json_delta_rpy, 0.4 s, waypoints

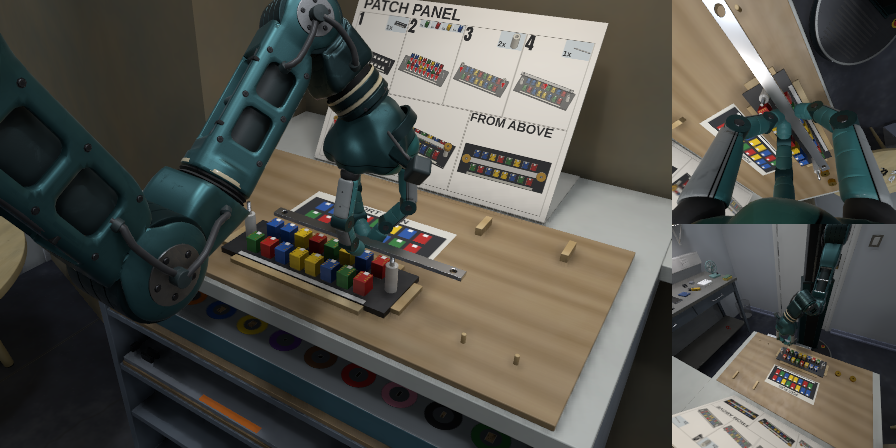R 417 -262 100, 0 1 -100, -4 100 1, 8, tips 0 -7 151, 19 11 152, -6 3 152. Base. Camera -177 -289 464, 86 9 -51, 10 -99 0

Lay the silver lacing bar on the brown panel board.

{"arm": {"position": {"x": -71.9, "y": -64.6, "z": -14.0}, "rotation": {"roll": -0.4, "pitch": 0.1, "yaw": 0.1}, "grip": 0.00, "thumb": {"thumb_x": 0.0, "thumb_y": 8.8, "thumb_z": -4.8}, "index": {"index_x": -13.6, "index_y": -8.2, "index_z": -6.5}, "middle": {"middle_x": 13.0, "middle_y": -7.4, "middle_z": -8.9}}}
